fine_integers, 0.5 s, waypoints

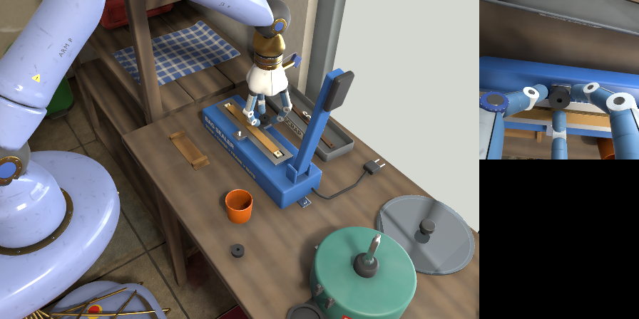R 600 -3 891, -1 1 -100, -39 -92 -1, 32, tips 0 -24 146, 21 12 146, -21 12 146. Base. Camera 112 -604 1562, 39 56 -73, 82 -57 0
60020,-283,89145,-30685,6313,133,3187,0,-2410,14600,2066,1194,14627,-2054,1211,14613,0,0,0

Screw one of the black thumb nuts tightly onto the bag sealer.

60021,-254,89167,-28911,-11891,-18,3380,0,-2468,14599,2071,1178,14625,-2146,1244,14614,3,-6,-4
